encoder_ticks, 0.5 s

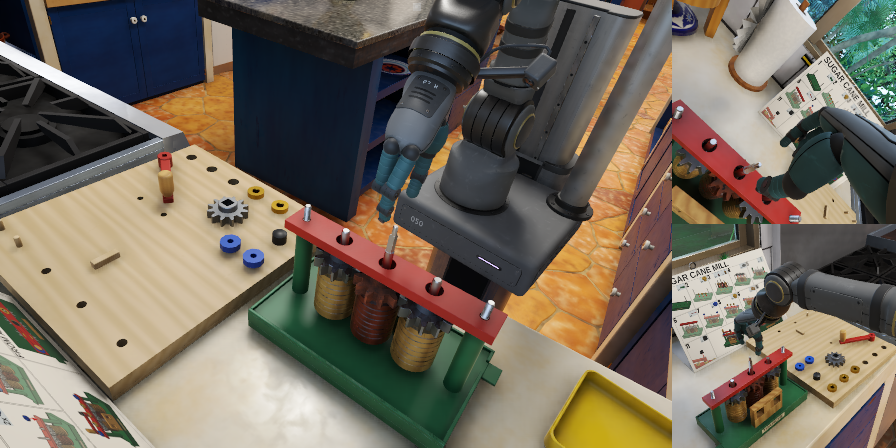R joints 1 2 12 93 -4 48 5, 515 90 228, 0 -1 -100, 99 12 0, 29, tips 13 11 105, 13 67 105, 5 37 62. Torso joints 532. Base. Camera 846 267 471, -63 -48 -61, -67 74 11
2065,2075,2188,3109,2002,2589,2110,29,13,11,105,13,67,105,5,37,62,532,0,0,2048

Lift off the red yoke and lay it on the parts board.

2058,2076,2192,3109,1990,2590,2129,29,12,11,105,13,67,105,5,37,62,532,0,0,2048
